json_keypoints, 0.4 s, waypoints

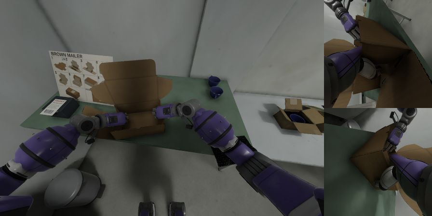R 503 2 859, 56 11 -82, -13 99 4, 18, tips 16 37 121, 21 71 125, 4 70 125, -12 69 121. L 480 230 839, 61 11 -78, -16 99 2, 0, tips 21 -44 122, 19 -55 125, 5 -51 123, -12 -47 120. Base. Head 0 51. Camera 133 0 1371, 63 0 -77, 0 -100 0
{"right": {"points": [435.2, -10.7, 957.3, 505.2, -16.6, 858.2, 500.4, 21.0, 859.8], "thumb": [15.9, 37.2, 121.4], "index": [21.4, 70.6, 125.5], "middle": [4.0, 69.7, 125.0], "ring": [-12.1, 69.1, 121.0]}, "left": {"points": [406.7, 216.4, 932.7, 478.6, 239.9, 839.0, 481.8, 220.2, 838.7], "thumb": [21.1, -43.7, 121.8], "index": [18.8, -55.0, 125.0], "middle": [4.6, -50.8, 123.1], "ring": [-11.9, -47.0, 119.9]}, "base": [0.0, 0.0, 0.000], "head": [0.000, 0.884]}

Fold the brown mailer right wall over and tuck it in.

{"right": {"points": [432.8, -13.4, 945.6, 501.7, -11.2, 846.9, 499.3, 8.6, 847.7], "thumb": [18.0, 52.2, 116.4], "index": [20.6, 52.6, 121.2], "middle": [4.4, 59.7, 123.0], "ring": [-12.1, 66.1, 121.1]}, "left": {"points": [403.2, 216.2, 921.4, 476.1, 239.9, 828.6, 479.4, 220.2, 828.2], "thumb": [20.1, -69.6, 107.9], "index": [19.7, -34.9, 115.6], "middle": [4.7, -47.5, 121.4]}}
